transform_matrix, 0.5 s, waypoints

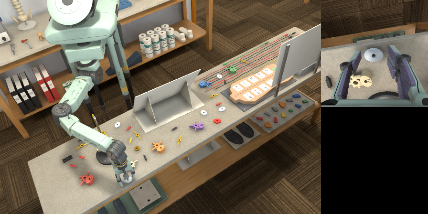R 802 195 792, 0 0 -100, 34 -94 0, 57. Base. Camera 1549 477 2039, -70 -5 -71, 4 99 -11
matrix: 0.939 0.344 0.005 0.802 0.344 -0.939 0.001 0.195 0.005 0.001 -1.000 0.792; gripper: 0.057
base: 0.000 0.000 0.000

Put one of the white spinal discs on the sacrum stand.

matrix: 0.939 0.343 0.005 0.802 0.343 -0.939 0.001 0.195 0.005 0.001 -1.000 0.780
